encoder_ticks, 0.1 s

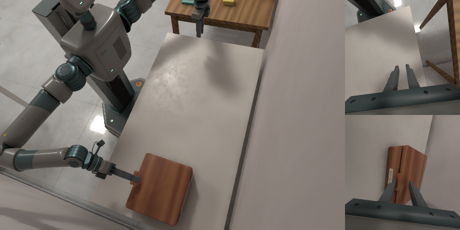R joints 87 96 -85 129 -112 46 -59, 554 -473 107, 75 15 -64, 63 13 77, 45. L joints 110 73 -91 127 108 -98 61, 434 368 135, 1 -7 -100, -9 99 -7, 24. Torso joints 529. Base. Camera 858 -447 1042, -30 31 -90, 85 51 -11
3033,3138,1082,3516,773,2566,1379,45,3304,2875,1015,3491,3277,935,2742,24,529,0,0,2048

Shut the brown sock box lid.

3021,3144,1070,3519,754,2548,1387,44,3304,2875,1015,3491,3277,935,2743,24,529,0,0,2048
